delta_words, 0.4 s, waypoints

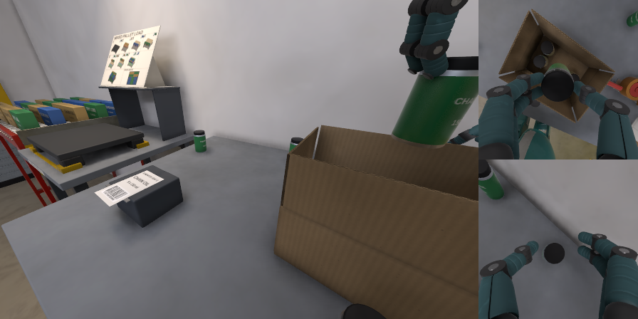R 558 133 391, 8 79 61, 94 -25 21, 58, tips 0 -38 145, 12 37 146, -12 37 147. L 224 -18 195, 2 98 22, 99 0 -11, 40, tips 0 29 145, 12 -28 146, -12 -28 146. Base. Head 0 26. Camera 1073, 0 44 90, 100 0 0

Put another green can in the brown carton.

R right 7 down 48 near 10 tipaway 0 open 7t500496500i500504500m500504500 L left 2 down 87 away 2 cw 1 close 15t500491498i500506498m500507498 B500500500
